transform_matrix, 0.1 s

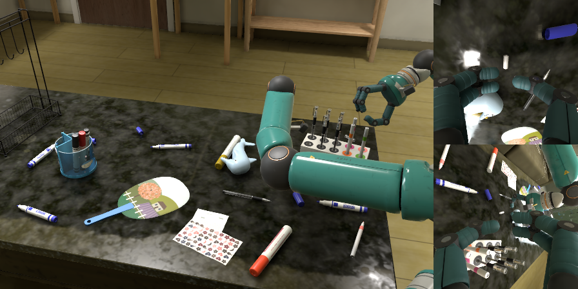R 528 -41 666, 18 85 -50, 54 34 77, 17, tips 0 -17 129, 12 17 130, -12 17 130. L 660 146 518, 0 0 -100, -77 64 1, 18, tips 0 18 129, 12 -17 131, -12 -17 131. Base. Camera -35 905 1277, 65 -51 -57, -62 -79 0
right matrix: -0.822 0.540 0.182 0.528 0.412 0.341 0.845 -0.041 0.394 0.769 -0.503 0.666; gripper: 0.017; thumb: 0.000 -0.017 0.129; index: 0.012 0.017 0.130; middle: -0.012 0.017 0.130
left matrix: -0.641 -0.768 -0.005 0.660 -0.768 0.641 0.003 0.146 0.001 0.006 -1.000 0.518; gripper: 0.018; thumb: 0.000 0.018 0.129; index: 0.012 -0.017 0.131; middle: -0.012 -0.017 0.131
base: 0.000 0.000 0.000

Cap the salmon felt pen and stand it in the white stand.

right matrix: -0.974 0.215 0.068 0.530 0.188 0.609 0.770 -0.012 0.124 0.763 -0.634 0.668; gripper: 0.018; thumb: 0.000 -0.018 0.129
left matrix: -0.641 -0.768 -0.005 0.660 -0.768 0.641 0.002 0.146 0.001 0.005 -1.000 0.518; thumb: 0.000 0.019 0.129
